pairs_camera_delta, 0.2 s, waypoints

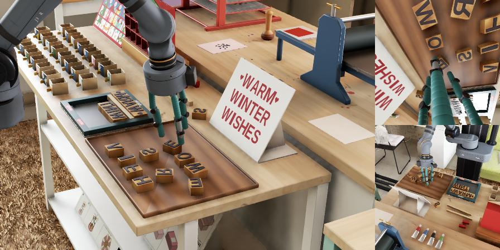R -30 16 1569, 13 80 58, -62 52 -59, 58. Base. Camera 766, 1 -90 -44

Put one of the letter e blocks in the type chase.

position x=+0 y=+6 z=+3
